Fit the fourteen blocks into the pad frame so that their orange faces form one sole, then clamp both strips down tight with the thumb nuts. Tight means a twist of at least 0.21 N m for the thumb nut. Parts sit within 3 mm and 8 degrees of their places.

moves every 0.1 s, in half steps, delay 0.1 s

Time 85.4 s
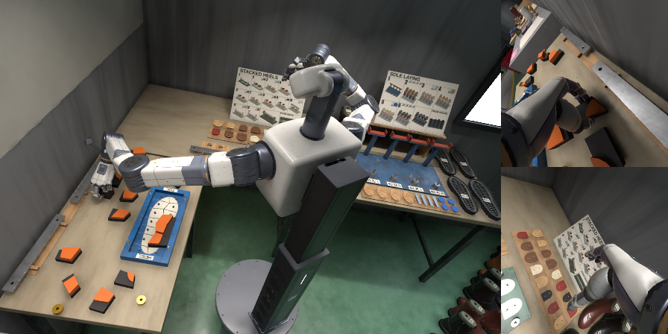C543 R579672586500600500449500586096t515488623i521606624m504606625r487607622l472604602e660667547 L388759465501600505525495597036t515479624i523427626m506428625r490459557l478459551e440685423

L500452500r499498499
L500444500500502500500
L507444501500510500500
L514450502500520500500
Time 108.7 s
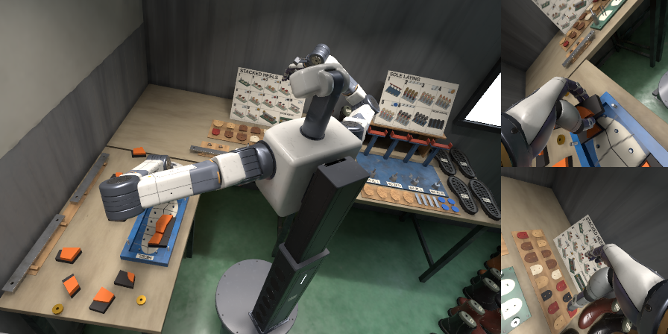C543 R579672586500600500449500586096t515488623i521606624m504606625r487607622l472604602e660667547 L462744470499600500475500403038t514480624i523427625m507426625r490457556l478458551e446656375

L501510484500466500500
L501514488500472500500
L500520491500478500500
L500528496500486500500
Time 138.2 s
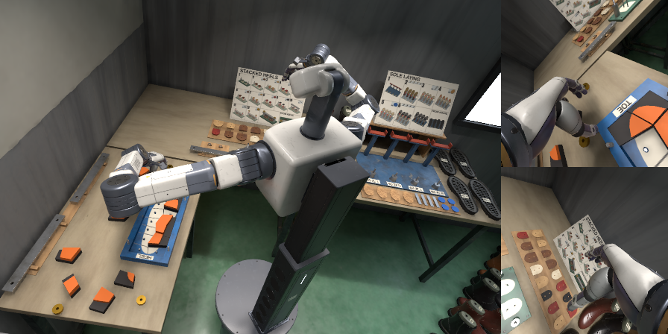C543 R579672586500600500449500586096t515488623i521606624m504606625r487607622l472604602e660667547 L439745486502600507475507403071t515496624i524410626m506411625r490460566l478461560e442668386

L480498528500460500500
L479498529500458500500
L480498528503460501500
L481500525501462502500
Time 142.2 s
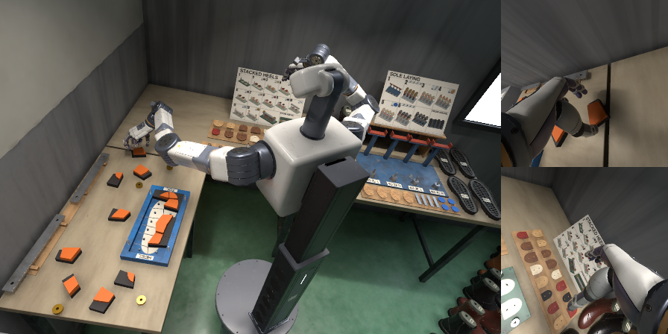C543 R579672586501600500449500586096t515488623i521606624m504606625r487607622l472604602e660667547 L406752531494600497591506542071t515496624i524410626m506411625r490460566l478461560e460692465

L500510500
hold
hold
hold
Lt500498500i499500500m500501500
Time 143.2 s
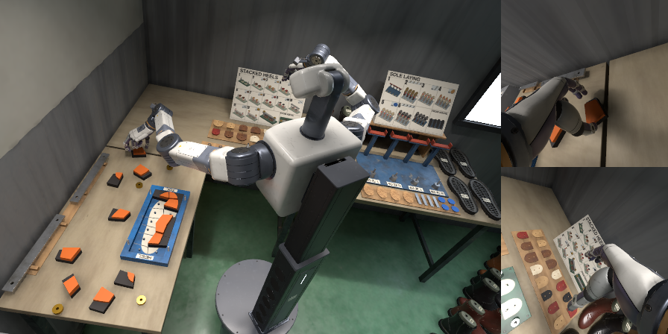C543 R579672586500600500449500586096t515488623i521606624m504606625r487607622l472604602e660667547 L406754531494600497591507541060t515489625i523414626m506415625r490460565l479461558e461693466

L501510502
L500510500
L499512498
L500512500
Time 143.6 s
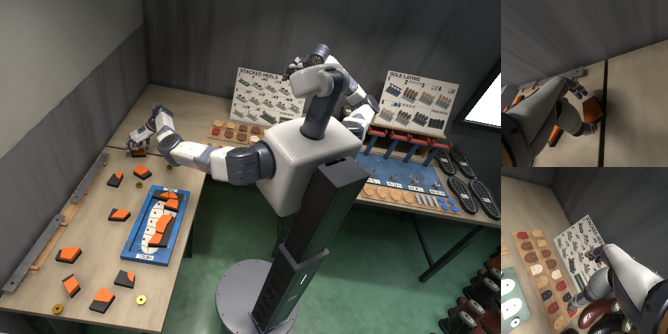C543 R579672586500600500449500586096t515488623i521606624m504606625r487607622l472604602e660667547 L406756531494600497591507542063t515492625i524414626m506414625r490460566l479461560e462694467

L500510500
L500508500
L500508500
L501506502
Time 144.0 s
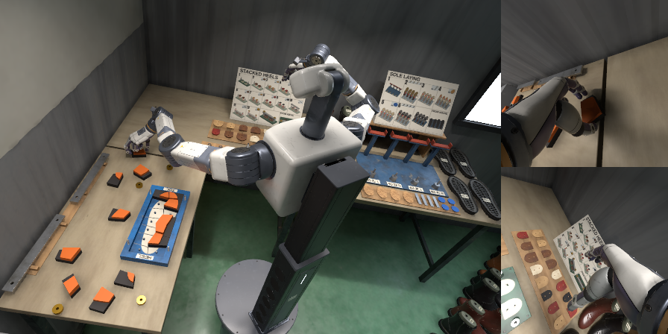C543 R579672586500600500449500586096t515488623i521606624m504606625r487607622l472604602e660667547 L406758531494600497591507542063t515492625i524414626m506414625r490460566l479461560e463694467

L500504500
hold
hold
hold
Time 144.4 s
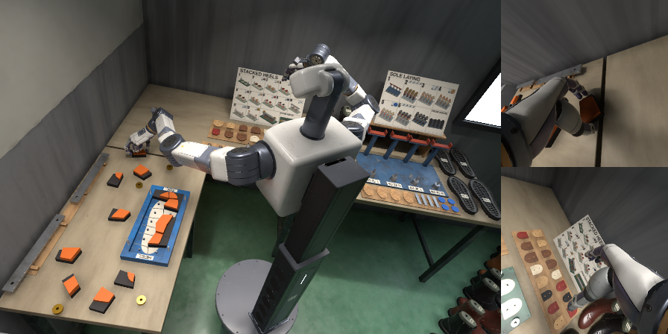C543 R579672586500600500449500586096t515488623i521606624m504606625r487607622l472604602e660667547 L406759531494600497591507541063t515492625i524414626m506414625r490460566l479461560e463695467

Lt500496500i500504500m500505500
hold
Lt500496500i500504500m500505500
Lt500496500i500505500m500505500
Lt500496500i500505500m501500500
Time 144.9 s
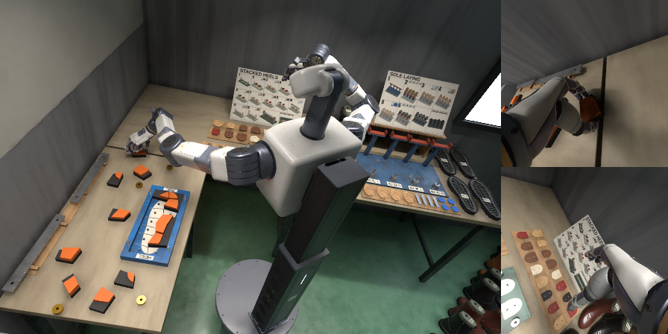C543 R579672586500600500449500586096t515488623i521606624m504606625r487607622l472604602e660667547 L406759531494600497591507542054t515488625i523418626m506419625r490460566l479461560e463695467

Lt500496500i500505500m500499500
Lt500501500i500505500
Li500505500
Lt500497500i500502500m500501500
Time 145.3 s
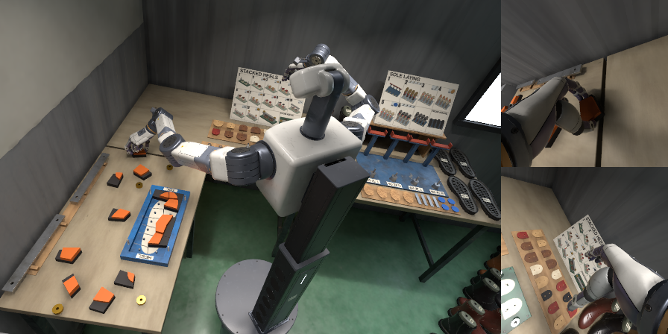C543 R579672586500600500449500586096t515488623i521606624m504606625r487607622l472604602e660667547 L406759531494600497591507542051t515487625i524423626m506419625r490460566l479461560e463695467

Lt501489499i500504499m500505499r500500498l500500498
Lt501482498i499507499m500508499r500500497
Lt501482497i499509498m500508498r500500497l501500497
Lt501482497i499511498m500510498r500500497
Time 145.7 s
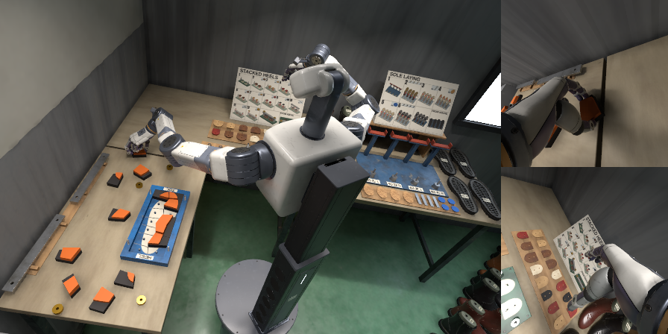C543 R579672586500600500449500586096t515488623i521606624m504606625r487607622l472604602e660667547 L406759531494600497591507541048t515485625i524424626m506420625r490460563l479461557e463695467

L500500500r500500497l501499498
Lr500500497l500500498
Lr500500497l500500498
hold
Lr500499497l500499498
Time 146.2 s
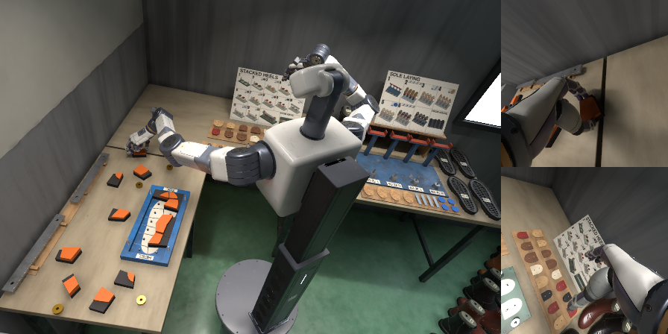C543 R579672586500600500449500586096t515488623i521606624m504606625r487607622l472604602e660667547 L406759531494600497591507542048t515485624i524424626m506420625r490460559l479460554e463695467

hold
hold
L500498500t501491499i499505499m500505499
Lt500499500i500499500m500501500r500501501l500501501
L500498500t500502500i500498500m500498500
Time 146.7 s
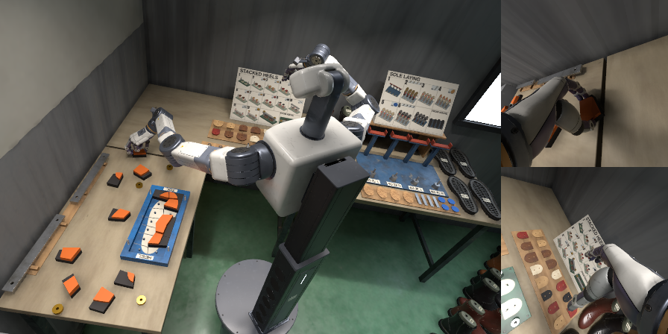C543 R579672586500600500449500586096t515488623i521606624m504606625r487607622l472604602e660667547 L406759531494600497591507542049t515485624i524423626m506419625r490459558l479460553e463695467

Lt500504500i500496500m500496500r500500501l500500501
hold
Li500496500m500501500r500500502l500500502
Lm500502500l501501503
Lm500501500r500500502l501501504
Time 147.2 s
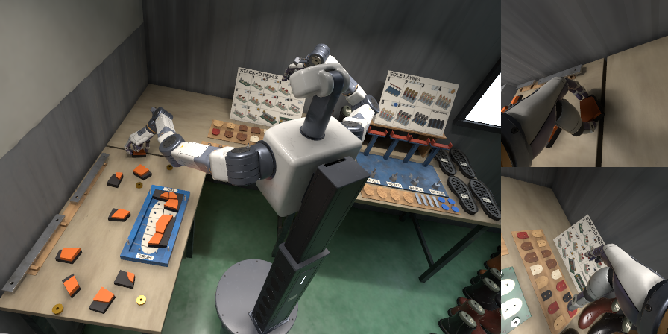C543 R579672586500600500449500586096t515488623i521606624m504606625r487607622l472604602e660667547 L406759531494600497591507542056t515489624i524419626m506416625r490460559l478460554e463694467

Lr500500502l500501504
Lr500500502l500500502
Lr500500502l500500502
Lr500500502
Lr500500502
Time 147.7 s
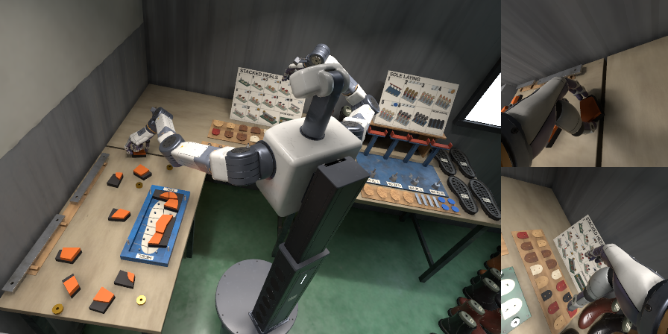C543 R579672586500600500449500586096t515488623i521606624m504606625r487607622l472604602e660667547 L406759531494600497591507542057t515489624i524418626m506417625r490460564l479461560e463694467

Lt500495500i500505500m500505500r500500503
hold
Lt500495500i500505500m500505500
Lt500501500i500505500m500501500
Li500505500
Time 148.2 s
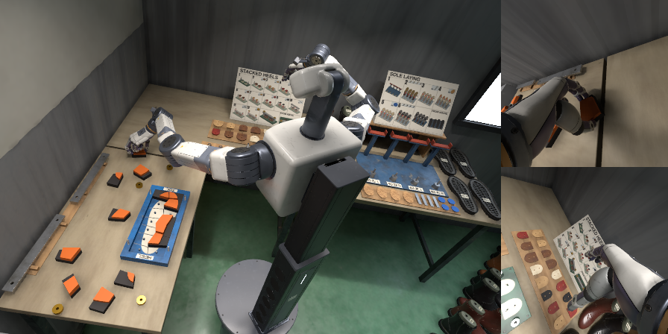C543 R579672586500600500449500586096t515488623i521606624m504606625r487607622l472604602e660667547 L406759531494600497591507541048t515486625i524423626m506421626r490460566l479461560e463694467

Lt501500500i500501500
Lt501491499i500502499m500504499r500500499l500500499
Lt501484498i499505499m500507498r500500497l501500497
Lt501481497i499508499m500509498
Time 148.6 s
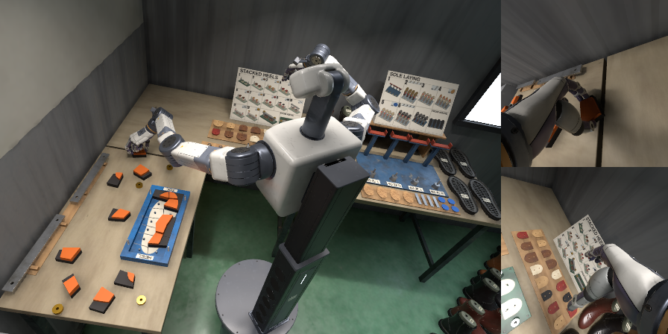C543 R579672586500600500449500586096t515488623i521606624m504606625r487607622l472604602e660667547 L406759531494600497591507541047t515485624i524425625m506422625r490460566l479461559e463694467

Li499508499r500500497l501499497
Lt501482497i499510498m500510498r500500497l501500497
Lr500500497l500500498
Lr500500497l500500498
hold
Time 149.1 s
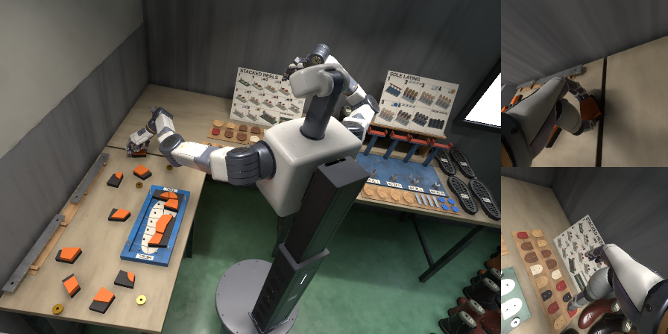C543 R579672586500600500449500586096t515488623i521606624m504606625r487607622l472604602e660667547 L406759531494600497591507542045t515484624i524426625m507423625r491460561l479461555e463694467

Li499509499m499509498r500500497l500499498
hold
hold
L500494500r499499499l500499499
L500488500
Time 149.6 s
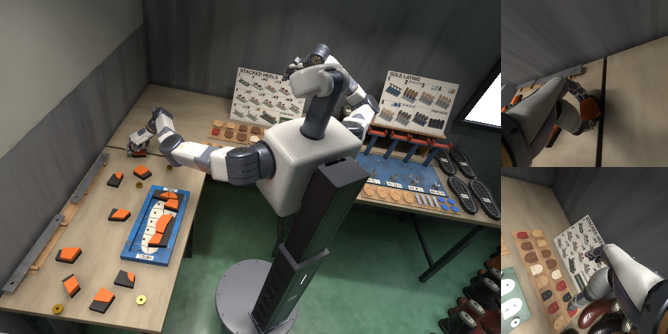C543 R579672586500600500449500586096t515488623i521606624m504606625r487607622l472604602e660667547 L406759531494600497591507541045t515484624i524426626m506423625r491460558l479460552e462694467

L500478500
L500470500t500482497r500498499l500499499
L501456502
L502448499500502500500e476482483
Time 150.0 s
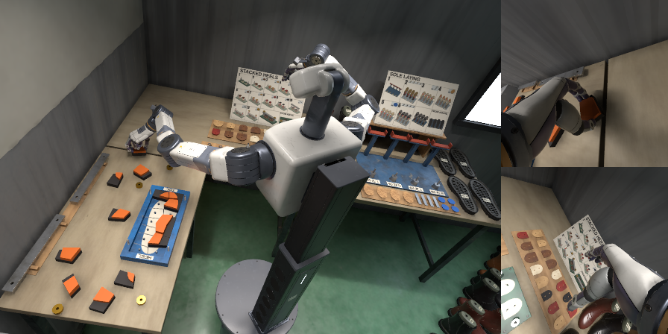C543 R579672586500600500449500586096t515488623i521606624m504606625r487607622l472604602e660667547 L406754531494600497591507541045t515484624i524426626m506423625r490458556l478458551e460693465

L505446493500512500500
L508452480500520500500
L515466472500530500500
L519480468500536500500
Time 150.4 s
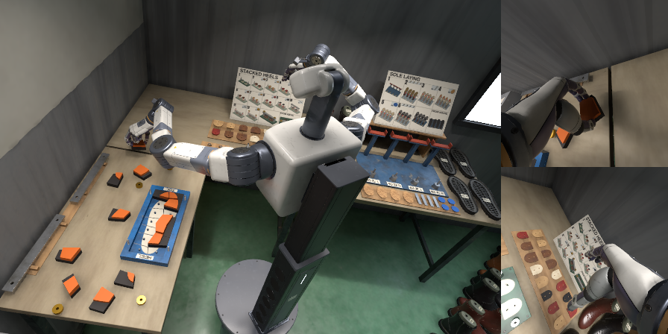C543 R579672586500600500449500586096t515488623i521606624m504606625r487607622l472604602e660667547 L408743529493600498594507532045t514484624i524426626m506423625r490458556l478458551e452692455

L521490467499540498500
L521494467499540498500
L519496468500540500500
L519500468500538500500
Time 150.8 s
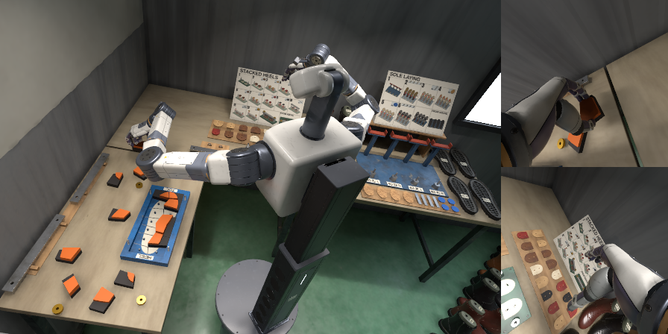C543 R579672586500600500449500586096t515488623i521606624m504606625r487607622l472604602e660667547 L412741523493600500600507505045t514484624i524426626m506423625r490458556l478458551e446693439

L521500467499538498500e478486430
L521498467499540498500
L519498468500540500500
L519500468500538500500
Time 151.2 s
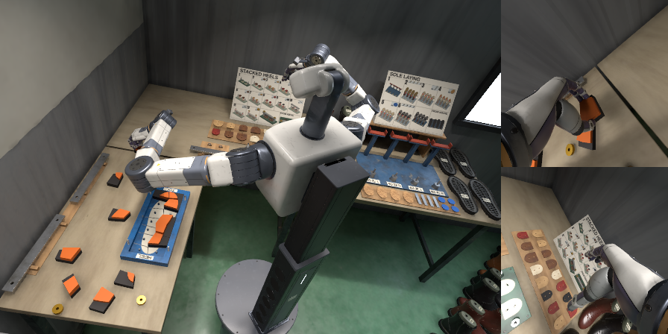C543 R579672586500600500449500586096t515488623i521606624m504606625r487607622l472604602e660667547 L416741516493600501597507476045t514484624i524426626m506423625r490458556l478458551e442690424

L519500468499538498500
L521500467499540498500
L520500465500540500500
L520500465500540500500
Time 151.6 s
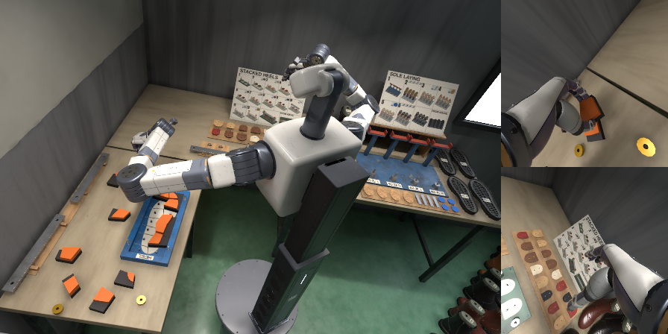C543 R579672586500600500449500586096t515488623i521606624m504606625r487607622l472604602e660667547 L421741510494600503586507450045t514484624i524426626m506423625r490458556l478458551e440686411

L519498466500540500500
L519498466499540498500
L519498468499538498500
L519500468500538500500
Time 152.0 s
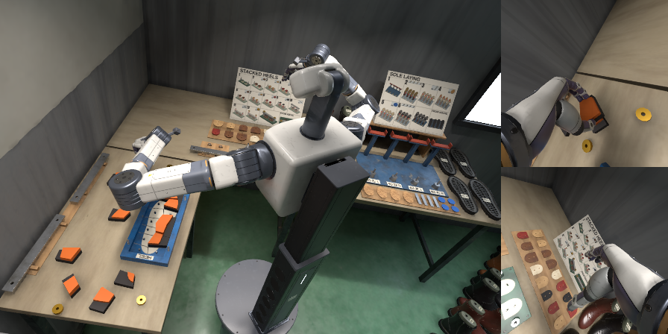C543 R579672586500600500449500586096t515488623i521606624m504606625r487607622l472604602e660667547 L425741503494600504569507428045t514484624i524426626m506423625r490458556l478458551e440679399

L519500468502538499500
L519498468502540499500
L517500467499540498500
L517500467499540498500
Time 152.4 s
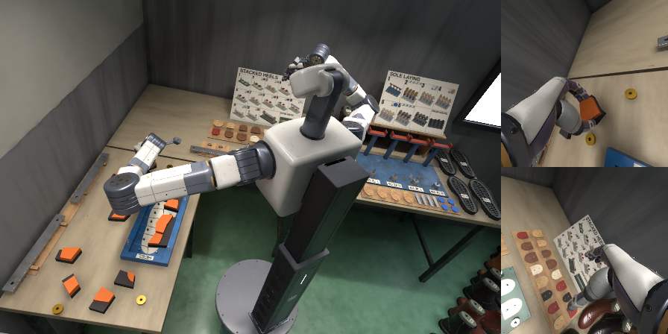C543 R579672586500600500449500586096t515488623i521606624m504606625r487607622l472604602e660667547 L429741497496600506550507413045t514484624i524426626m506423625r490458556l478458551e441674392

L518500469500540500500
L519500470500536500500
L512500480500524500500
hold
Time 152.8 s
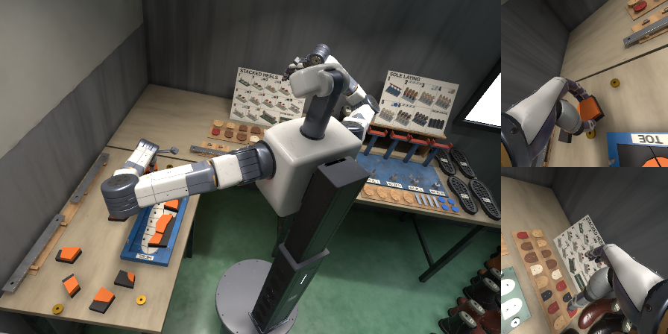C543 R579672586500600500449500586096t515488623i521606624m504606625r487607622l472604602e660667547 L433741490497600506522506403045t514484624i524426626m506423625r490458556l478458551e442667385

hold
hold
L507500487500516500500
L516500474500530500500
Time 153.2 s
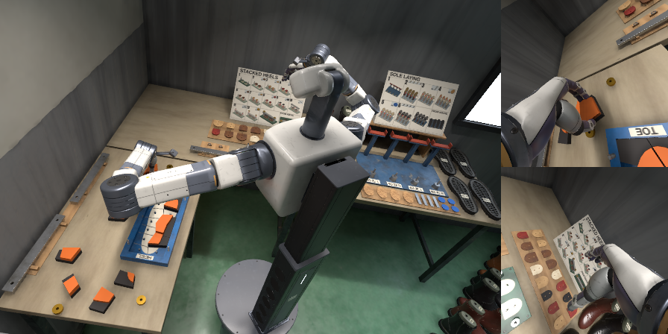C543 R579672586500600500449500586096t515488623i521606624m504606625r487607622l472604602e660667547 L433741490498600506519507402045t514484624i524426626m506423625r490458556l478458551e442666384

L519500466500538500500
L520502465499540498500
L519502466499540498500
L519500468500540500500
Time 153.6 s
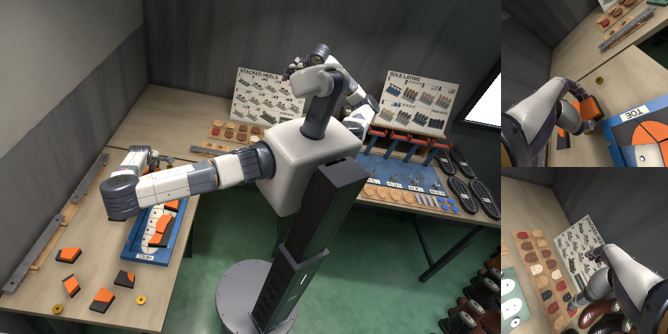C543 R579672586500600500449500586096t515488623i521606624m504606625r487607622l472604602e660667547 L437741483500600506492506401045t514484624i524426626m506423625r490458556l478458551e444663381

L521500467500540500500
L521498467500540500500
L521500467500540500500
L519500466500540500500
